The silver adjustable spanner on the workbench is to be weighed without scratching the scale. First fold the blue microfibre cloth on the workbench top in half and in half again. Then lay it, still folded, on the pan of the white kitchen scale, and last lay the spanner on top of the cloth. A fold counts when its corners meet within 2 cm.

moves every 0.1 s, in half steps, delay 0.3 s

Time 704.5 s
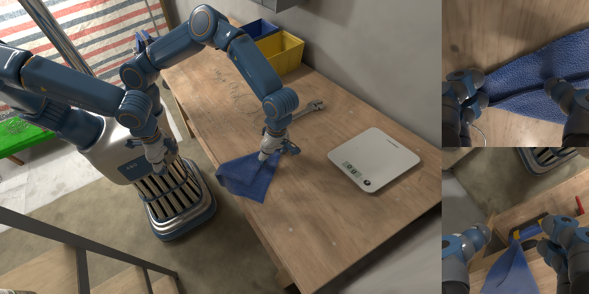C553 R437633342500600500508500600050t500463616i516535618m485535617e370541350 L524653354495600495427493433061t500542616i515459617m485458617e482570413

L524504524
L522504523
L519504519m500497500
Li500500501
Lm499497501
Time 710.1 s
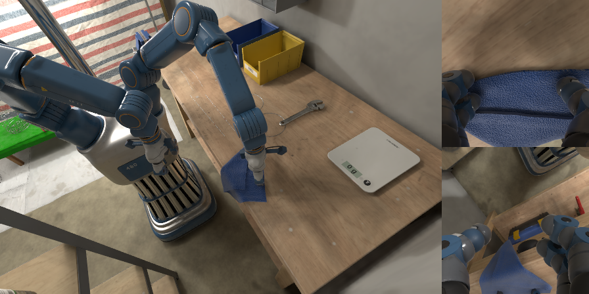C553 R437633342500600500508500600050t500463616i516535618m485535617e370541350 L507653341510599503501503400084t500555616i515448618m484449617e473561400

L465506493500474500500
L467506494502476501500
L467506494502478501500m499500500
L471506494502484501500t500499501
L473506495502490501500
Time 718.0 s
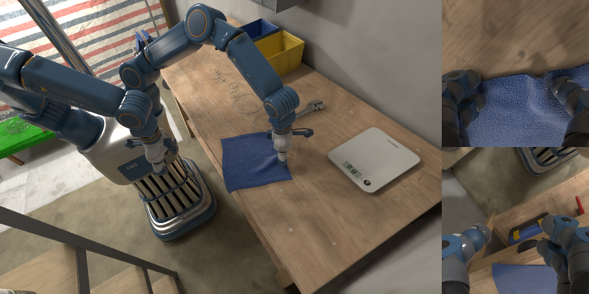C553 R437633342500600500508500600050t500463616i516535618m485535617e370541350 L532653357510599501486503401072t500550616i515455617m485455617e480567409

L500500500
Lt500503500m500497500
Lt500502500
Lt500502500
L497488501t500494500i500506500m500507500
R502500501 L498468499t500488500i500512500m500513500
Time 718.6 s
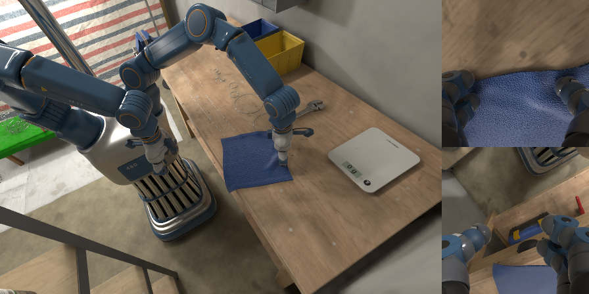C553 R437633342500600500508500600050t500463616i516535618m485535617e370541350 L532653357510599502486503401084t500554616i515448617m485448617e480567410

R520502506500496500500 L495458497499496502500t500488500i500513500
R550508513501492498500 L488462498500490504500t500488500i500512500m500512500
R572512518501490498500 L485472499501486507500t500497500i500502500m500502500
R581514518501490498500 L485480499500486509500t500492499i500506499m500507499
R583514519501490498500 L485484499500484509500t500496500i500504500m500504500
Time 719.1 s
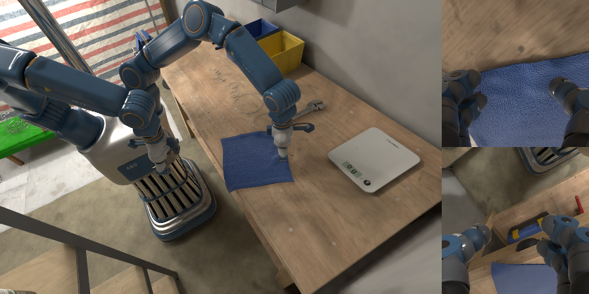C553 R442634343500600501506499600050t500463616i516535618m485535617e374543350 L530646357509600502489503401062t500544616i515459617m485459617e478564410

R582512521502490496500 L485486499501484507500i500503500m500503500
R582512521502492496500 L487490500501488507500t500492498i500507499m500507499
R581514518501494498500 L490494502502492505500t500499500i500501500m500501500
R581514518501496498500 L496496500501496503500t500494499i500505500m500504500
R578512519 L498498499499498502500t500502501i500499501m500498501
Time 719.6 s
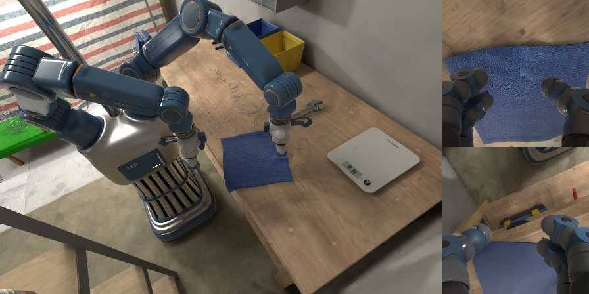C553 R464637348501600502497498600050t500463616i516535618m485535617e391558353 L526642356501600503503503400050t500537616i515464617m485464617e477562410

R569510516
R551508511
R530504507
Li500499500
R502500501
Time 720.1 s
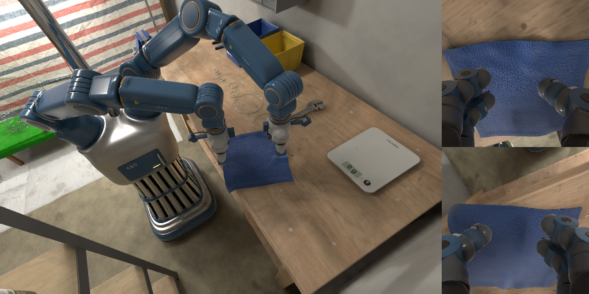C553 R483641352501600503495497600050t500463616i516535618m485535617e406579361 L526641356500600502505502400048t500536616i515466618m485465617e477562410

hold
hold
R505512496501498498500 L504514502500498500500
R508526493500496496500 L508528502500494500500
R510538494501494494500 L511538501500494500500
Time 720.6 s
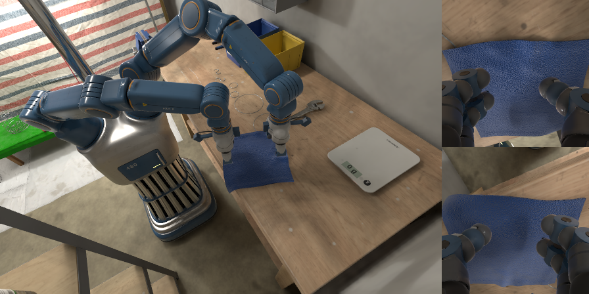C553 R485641353502600503495497600050t500463616i516535618m485535617e407582362 L526641356500600503505503400049t500537616i515465618m485465617e477562410

R508540493 L508538502500496500500
R505534496501498498500 L502534501
R500524500 L500524500498498499500
R499512502 L500512500
L499502502
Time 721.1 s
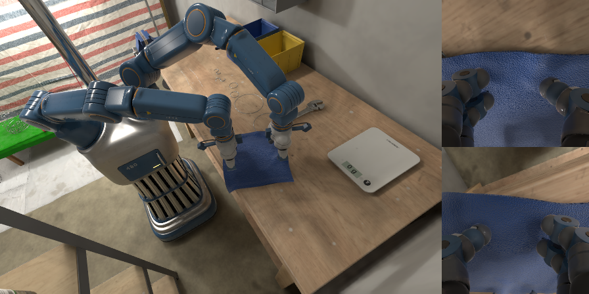C553 R487650351505600504491497600050t500463616i516535618m485535617e408587360 L528650356499600503509503400049t500537616i515465618m485465617e480567408

R500500500
hold
hold
L500500500
R499504502 L500504500
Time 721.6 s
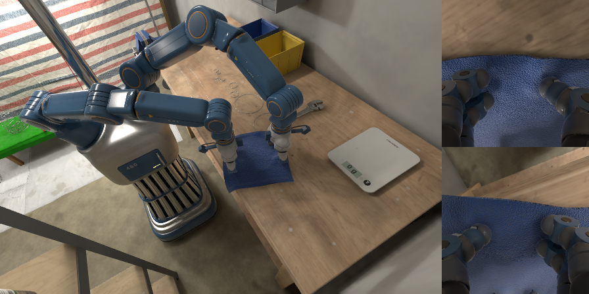C553 R487652351505600504491497600050t500463616i516535618m485535617e408587360 L528652356500600502509502400049t500537616i515465618m485465617e480568409

R500512500 L500510500
R500514500 L500514500
R500514500 L499512502
L499512502
R499510502 L499510502
Ri499500499
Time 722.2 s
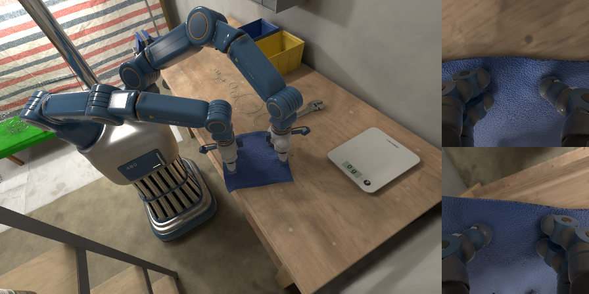C553 R487653351506600503491497600049t500463616i516536618m485535617e408588360 L528653356500600501509501400049t500536616i515465618m485465617e481569409

Lt500501501
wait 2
Rt500505500i500496500m500495500 Lt500495500i500505500m500505500
L500508500
R499512502m500495500 Li500505500m500505500
Rt500505500i500496501m500495500 L499508502504500500500t500495500i500505500m500505500
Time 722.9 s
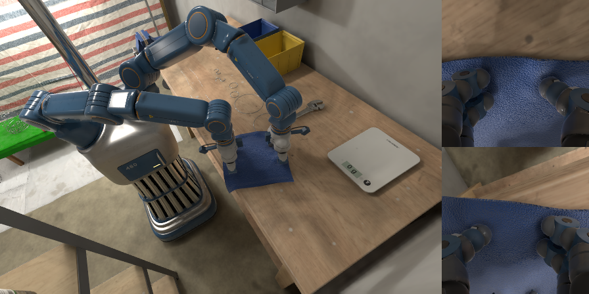C553 R487653351506600503491498600049t500463616i515536617m485535617e408587360 L528653356500600501509501400049t500536616i515465617m485465617e481568409

R498510504504500500500t500499500i500496501m500495500 L500508504t500495500i500505500m500505500
Rt500499500i500496500m500495500 Lt500495500i500505500m500505500
R499512502504500502500i500495500m500495500 Lt500495500i500505500m500505500
Ri500495500m500494500 L500508504504500502500t500495500i500505500m500505500
R500510500504500502500i500495500m500494500 Lt500495500i500505500m500505500
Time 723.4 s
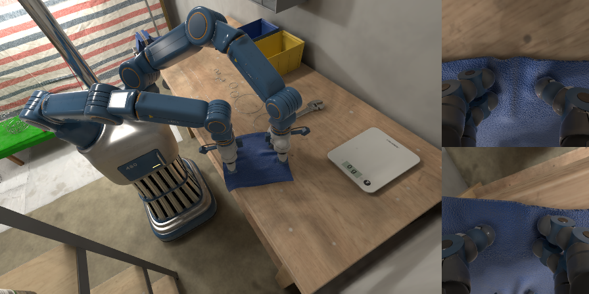C553 R487653351507600504491497600040t500467616i515531618m485529618e408587359 L528653356501600502509502400037t500531616i515471618m485471618e480568408

R500510500504500500500i500495500m500494500 L499510502t500495500i500505500m500506500
R502510501504500500500i500495500m500494500 Lt500496500i500506500m500506500
Ri500495500m500494500 L498508504t500496501i500506500m500506500
Ri500495500m500494500 L498508504t500496501i500506500m500506500
Ri500495500m500493499 Lt500496500i500506499m500506499
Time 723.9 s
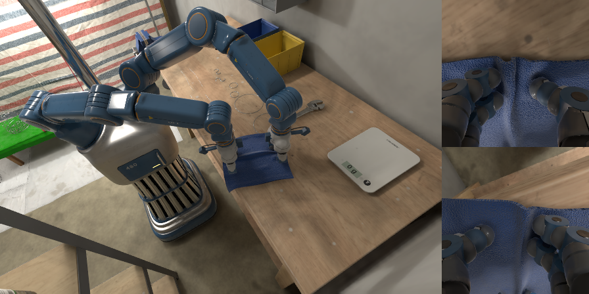C553 R487653351507600505491496600034t500466615i515525617m485522618e408588359 L527653356500600502509502400025t500525616i515477618m485477618e481569408

R502510501503498499500i500495500m500492502 L497510501t500495500i500506500m500506500
R504510502i500495500m500492502 Lt500495500i500507502m500507502
R504512502503500499500i500494500m500491501 Lt500495500i500507503m500507503
Ri500494500 L498508504t500495500i500508500m500508500
Ri500493502m499495498 Lt500495500i500506499m500506499
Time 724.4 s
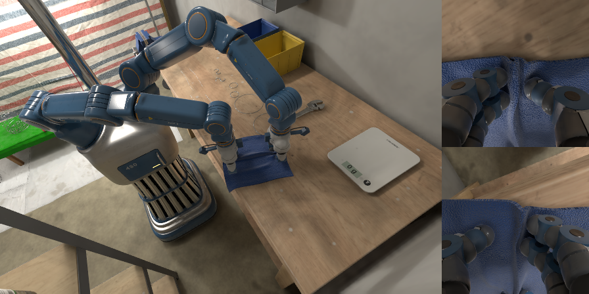C553 R487653351507600505491495599028t500466615i515519618m485514620e408588359 L527653356500600503509503400012t500519616i515485618m485484618e480568408

Ri500493502 Lt500494500m499505499
Ri500493501 Lt500499499i499504499
Ri500500499
Li499500501
Lm499502499
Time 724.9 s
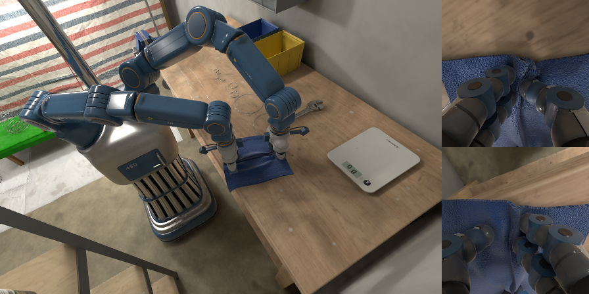C553 R488653351508600506491494599020t500466616i515511620m485507619e408588359 L527653356500600503509503400001t500515617i516491620m486491620e480568408

Rt500503499i500499500m500501500 Lm499503499
Rt500507498i500494499m500496498
Rt500512496i500489496m500492495 Li500499500m499500500
Rt500512496i500489495m500491495 Lt500492496i500505497m499506497
Ri500491496m500492496 Lt500487493i500510495m499510494
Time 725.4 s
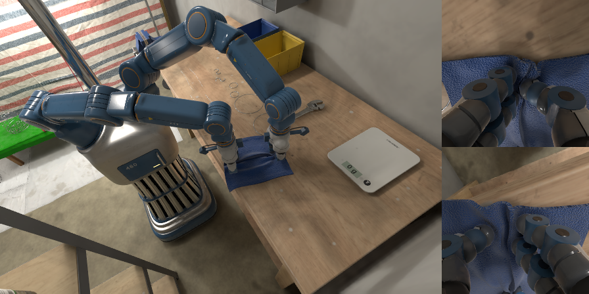C553 R488653351507600506491495599018t500467615i515509618m485506618e408588359 L527653356500600503509503400001t500516616i516492620m485494619e480568408

Lt500485491i500512493m499513492
R501508498t500505499
Rt500508498i500492495m500493495
hold
R501504498t500508497 L500504500
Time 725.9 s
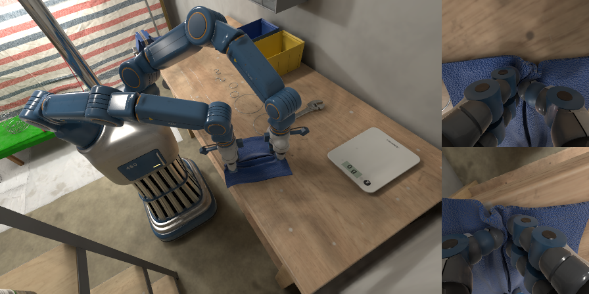C553 R488654351507600506491494599001t500476612i515500616m485499615e408589359 L527653356500600503509503400000t500514615i516495618m485494618e480568408

R500492500t500508497i500493495m500494496 L500492500
R500478500 L500480500
R500466500 L498468499
R499462502i500492494m500494495 L497462501
R499464502t500508497 L499464502
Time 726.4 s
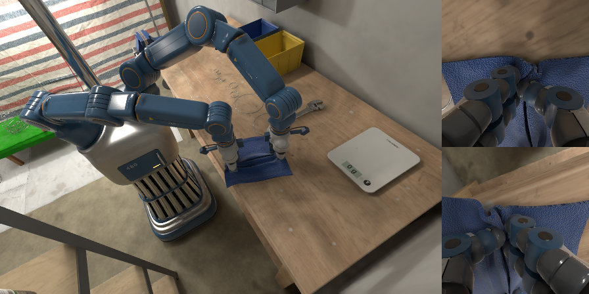C553 R488652351507600506491494599000t500478613i515499615m484498614e408587359 L527651356500600504509504400000t500513615i516496618m484495618e480567408

R500468500 L502468501
R500482500 L500482500
Rt500508496 L500494500
hold
Rt500508496
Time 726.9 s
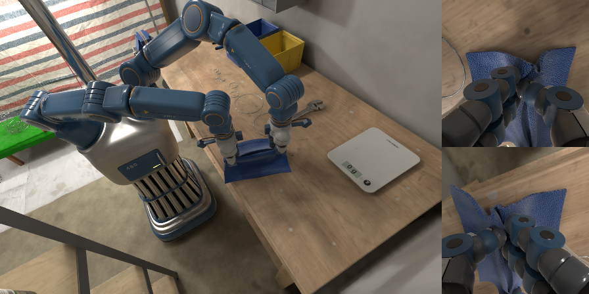C553 R488643351507600507491494599000t500479614i516499615m484496613e408585360 L527643356500600503509503400000t500513615i516496618m484495618e478564409

hold
R497490501 L499492502
R499472502 L499472502
R500454500498498499500 L499452502498498499500
R505444496488494498500 L503444504488494496500
R509448491479490498500 L504450505480490494500
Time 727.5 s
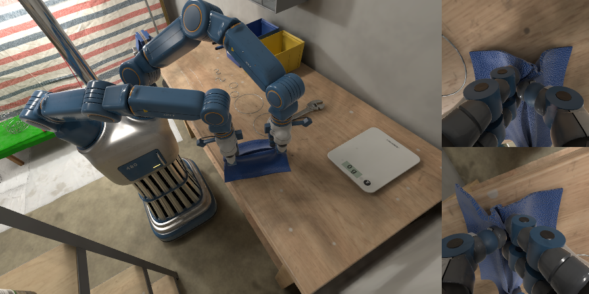C553 R488641351507600507491494599000t500479614i516499615m484497613e408584360 L527641356500600504509504400000t500513615i516496618m484495618e478563409

R511462492472488497500 L507464508474486493500
R513476489468486497500 L509476509471484494500
R513482489468484497500 L508482506470484493500
R513486489469484495500 L508486506470484493500e490482553
R514486487469486495500 L508488506470484493500t500486492i499510494m501513492e493488555
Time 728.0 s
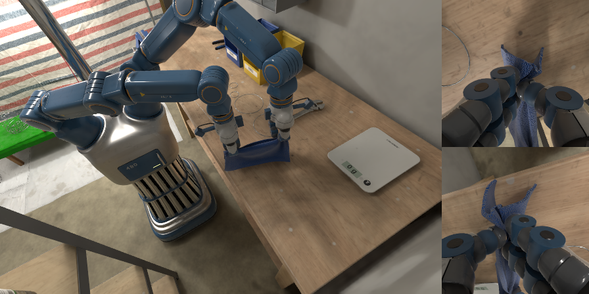C553 R490629349510599487482514597000t500479614i516499615m483496613e408581367 L528629358505599485519485403000t500513615i516496618m484496618e473554419

R514486487467486494500 L509488505470484493500e493492553
R513492484466486496500 L509492500468486492500e493498548
R515492481467488494500 L510494494469488490500t500486491i499510493e496504546
R516498474466492491500 L513498489469490490500e504512543
R516502470467494489500 L515504481467494489500e513522539
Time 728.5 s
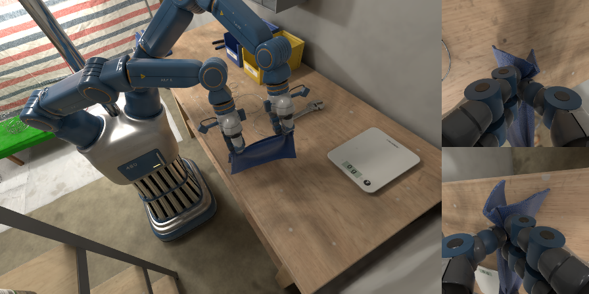C553 R494626345518590460470543585000t500479614i516499615m483496613e407575372 L531626359516590460530457415000t500512616i517497617m484497617e471551433

R519510465467496489500 L518510471466496487500t500486491i498510494e521536534
R517518464468498488500 L517518468468498488500e526546532
R512526473471500487500 L512526473470500489500e528552533
R505530491478500491500 L505530491478500491500t500486491e523548534
R492538520 L490536519e510534537
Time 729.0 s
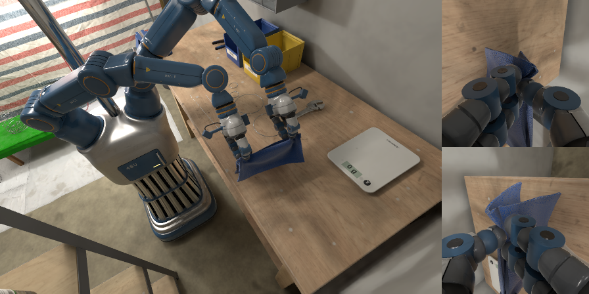C553 R499628337528572436471569566000t500479614i516498614m483496612e408575377 L534628352527572436529431434000t500512616i517497617m483497617e475559442

R481540540500500500500 L481538540500500500500e497516535
R478538547506500501500m502496498 L478538545505500503500e493506530
R478536545507500504500 L481536544508500502500
R480534542507500504500 L482536543508500502500
R483534541507500504500 L482534543507500504500
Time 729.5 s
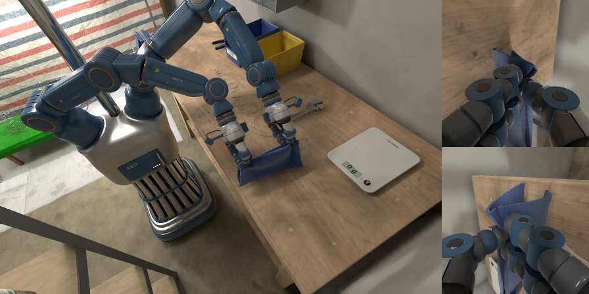C553 R496638342530566431474575560000t500479614i516498614m483496612e408574384 L532638358530566431526425440000t500511616i517498617m483497617e477566451

R483530541508500502500 L483532541507500504500
R482528538510502503500 L485528537509500505500
R485524533507502504500 L485524533507500504500
R488520523505500503500 L489518526505500503500
R493510512 L493510512
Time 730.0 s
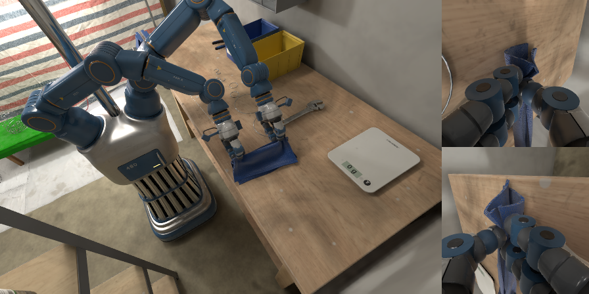C553 R492647353528572436472570566000t500479614i516498614m483495612e407573388 L527647369528571436528430434000t500511616i517498617m483497617e475566456

hold
R500500500
hold
Ri499494496m501498498 Lt500487491i498508495m502510493
Rt500504498i499504501m501507503 Lt500496495i498499499m502501498
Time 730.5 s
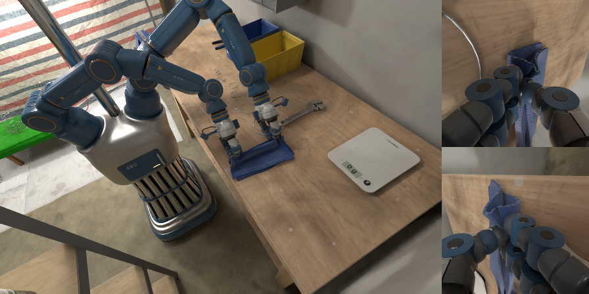C553 R490650356527573438471568567000t500479614i516498614m483495612e407573389 L526650372527573437529432433000t500511616i517498617m483497617e474566458

Rt500499501i499519505m501519506 Lt500508499i498489500m502486502
Rt500496502i499523503m501523504 Lt500514501i498480502m502482500
Rt500494503i499523502m501525504 Lt500515501i498477500m502479500
Rt500496502m501517502 Lt500510501i498481500m501484500
Rm501512501 Lt500504500i499489500m500491500
Ri500504500 Li500495500
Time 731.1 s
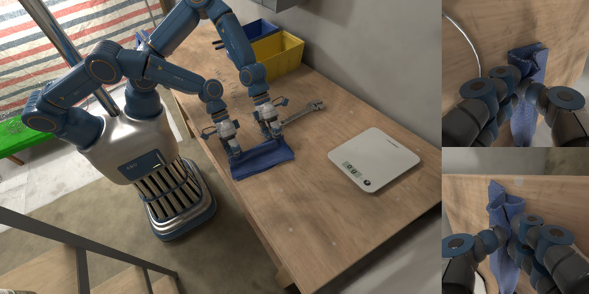C553 R490650356527573438471568567009t500478615i515511617m484509616e407573389 L526650372527573437529432433007t500519615i516490617m485488617e474566457

Rm500503500 Lm500499500
hold
hold
hold
hold
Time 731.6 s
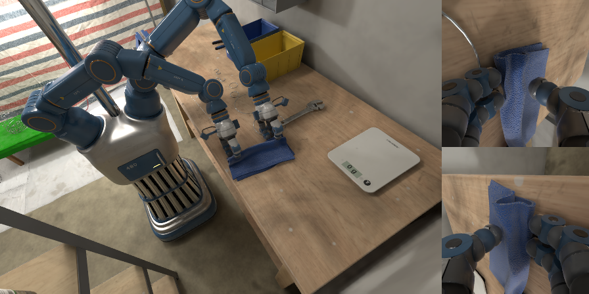C553 R490650356527573438471568567025t500475616i515523617m485523617e407573389 L526650372527573437529432433026t500525616i515476617m485476617e474566457

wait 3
R493488512502500501500t500496500i500504500m500504500 L495490513503500499500t500505500i500495500m500495500
R486478527504500502500t500493500i500507500m500507500 L488478527506500501500t500510500i500490500m500490500
R476468533507502504500i500507500m500507500 L484468535508502502500
R467464528512506502500 L485468533511506501500
R452464506516512499500 L493470517516514499500
R434466483521518500500 L499472502522522498500
R426466468523522499500 L502474492525526495500
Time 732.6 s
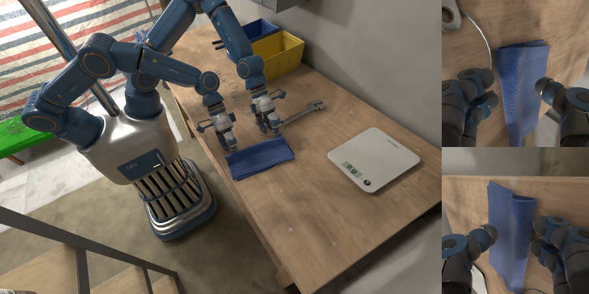C553 R485644362525577442471564572037t500469616i515529617m485529617e403565390 L523644379525577442528436428043t500534616i515468617m485468617e469561461

R426468465524524497500 L503476490525526495500e505484469
R425468467524524497500 L505476491523526494500
R423466466524524497500 L504476493523526494500
R424468464524524497500 L501478489525528495500
R426470465523522499500 L500480487523528494500
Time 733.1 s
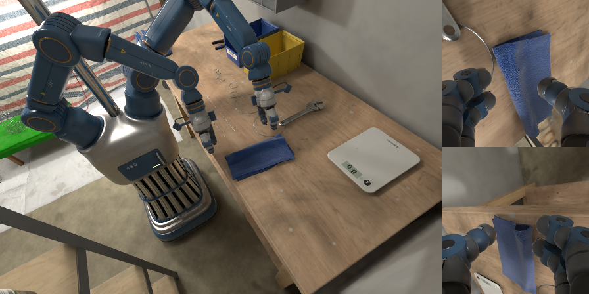C553 R466634355517587455488547587039t500468616i515530617m485531617e390547379 L524637377517588455507453412046t500535616i515466617m485466617e469557456

R428470469522522500500 L499482486521528495500
R430472470521524500500 L497486485520530497500
R434474472516524499500 L494490481518532496500
R435476473515522501500 L492492477515532497500
R439478475515522501500 L490494477513534498500
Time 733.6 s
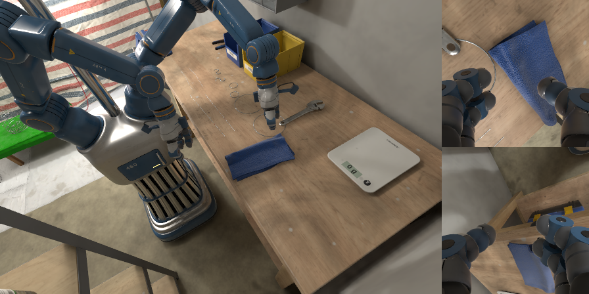C553 R446626347511595471509528596040t500468616i515530617m485531617e373536367 L524632374511595471481473406046t500535616i515466617m485466617e472557448

R441480475512522502500 L486496475513534498500
R441482478511522501500 L486498475512534499500
R443482479511520501500 L486500475512534499500
R444480477511520501500 L484500474512534499500
R444480477510522503500e456490497 L485498472510534498500
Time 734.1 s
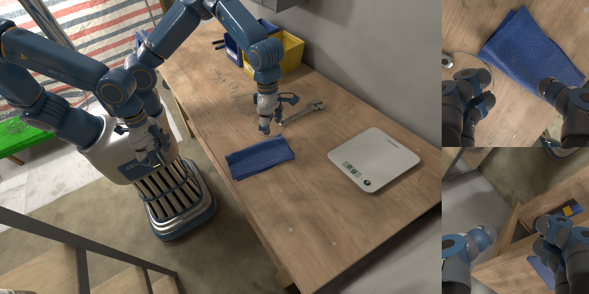C553 R429620340506598481529516594040t500468616i515530617m485531617e359531361 L521630367505598481451485414046t500535616i515466617m485466617e477561441

R441482478510522503500e458490498 L485500472510534498500
R443482479511520501500e457492496 L486500475512534499500
R444482477511520501500 L486500475512536499500
R443482479512520502500 L485500472510534498500
R445482480510520503500 L484498474510532498500
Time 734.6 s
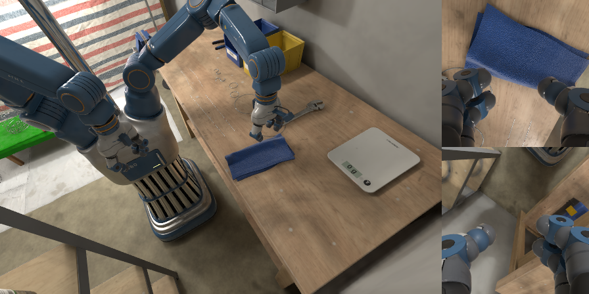C553 R414615334502599490547507588040t500468616i515530617m485531617e346528360 L517631360501600490425494434046t500535616i515466617m485466617e480565433

R451484481508518502500 L487498477510530498500
R465488486508514502500 L491500484507524499500
R475492491506510501500 L494500490504514500500
R488494496 L497500494502506501500
L498500499500502500500
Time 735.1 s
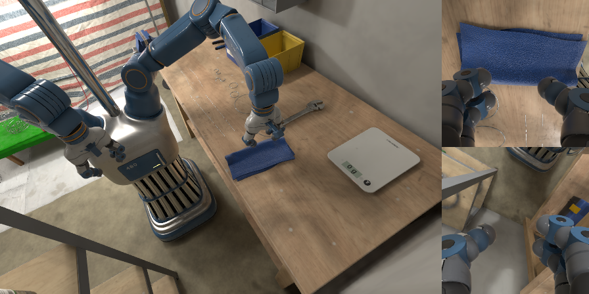C553 R401611328500600499561500579040t500468616i515530617m485531617e336527359 L514631353500600499409500458046t500535616i515466617m485466617e482568424

hold
hold
R520506501498506499500t500497500i500503500m500502500 L509500500501500498500t500503500i500497500m500497500
R540514501496514498500t500492500i500508500m500508500 L520500501501498498500t500509500i500492500m500491500
R564522500497520496500t500487500i500513500m500513500 L533504502501496498500i500492500
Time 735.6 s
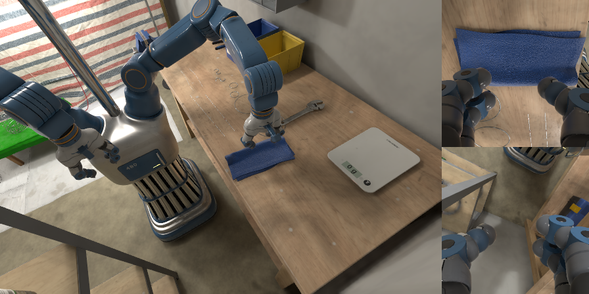C553 R399610328500600500563500578040t500468616i515530617m485531617e334527359 L513631353500600500408500460046t500535616i515466617m485466617e482568423

R581526500497526496500t500483500i500517500m500518500 L541506504502496496500i500493500
R590528500496530495500t500486500i500515500m500515500 L544506503503496495500
R593530499495530493500 L546504502503494495500
R592530501495530493500 L548504503503494495500
R595530500497530494500 L546504504503496495500
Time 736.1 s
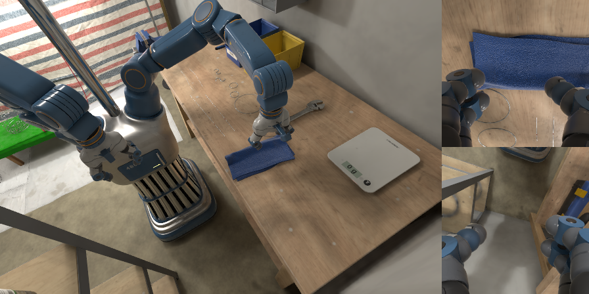C553 R417616328502600497577500563069t500453616i515545618m485545618e351530357 L522632353503600502409503458062t500543616i515459617m485458617e484571420

R595530500497532494500e587536512 L546504504503496495500
R595530500495532493500 L548506503503494495500
R595530500495530493500 L548504503501494494500
R595532500495530493500 L546504504503496495500
R592532501497530494500 L544506503502496496500
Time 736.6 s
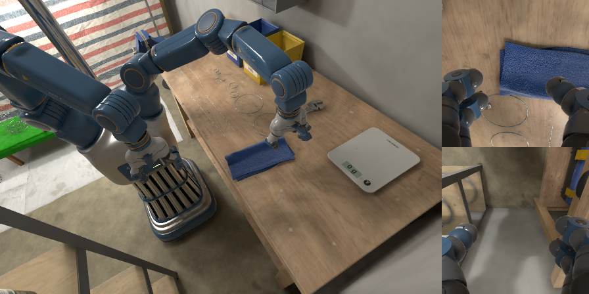C553 R443625328506599492592497538079t500449616i515550618m485550618e374539358 L535633354507600504412508453064t500544616i515458617m485458617e485576414

R588532501496528495500 L542508502502496496500
R577534500496520495500 L533516502502496496500
R566538503497514496500 L520522501
R553538503499508497500 L511526501
R544538503499504497500 L506528501501498498500
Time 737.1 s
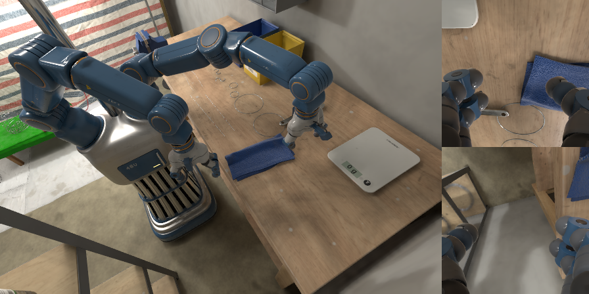C553 R467634328507599487599494514079t500449616i515550618m485550618e394557361 L547636354510599506414512450064t500544616i515458617m485458617e486583405

R537538503 L502530501
R532536503 L500530500
R529530504 L499526502
R523524503 L500518500
R512514502 L500510500
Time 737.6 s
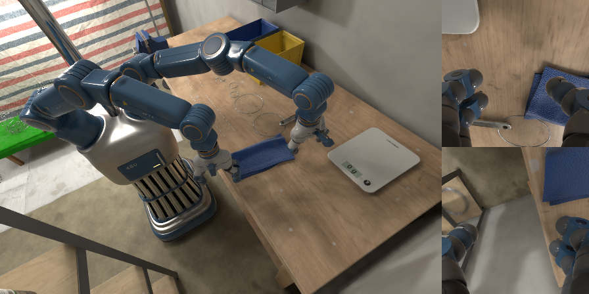C553 R479645329508599486599493509079t500449616i515550618m485550618e404573361 L548644354511599507415513449064t500544616i515458617m485458617e487588404

hold
hold
hold
hold
R500508500 L499508502
R499518502 L499518502498500499500
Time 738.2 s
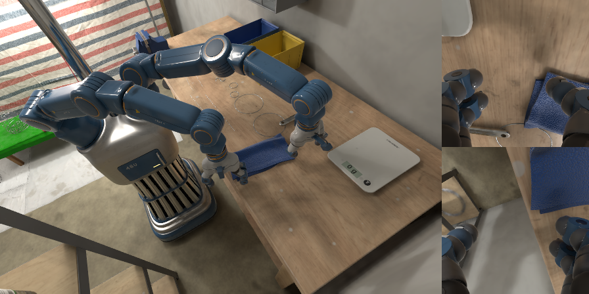C553 R483648329508599486599493509079t500449616i515550618m485550618e406579361 L548647354511599507415513449064t500544616i515458617m485458617e487589404

R499520502 L500522500
R502516501 L500518500
R500508500498500499500
L499502502
R499498502
